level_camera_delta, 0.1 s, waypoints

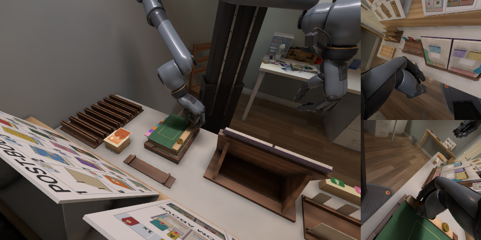R 84 430 512, 0 100 1, 93 0 -38, 14, tips 16 31 123, 25 61 124, 6 62 124, -13 42 57. L 385 242 409, -12 90 43, -42 -44 79, 10, tips 17 -33 124, 25 -60 124, 6 -61 125, -14 -61 121. Base. Camera 513, 5 64 77, 100 -8 0

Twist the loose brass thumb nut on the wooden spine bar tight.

R501500499499534500487t502510497i500496498m500496498r500499500 L501500500500499500501t500500500i500500500m500501499r500500500 B500500500
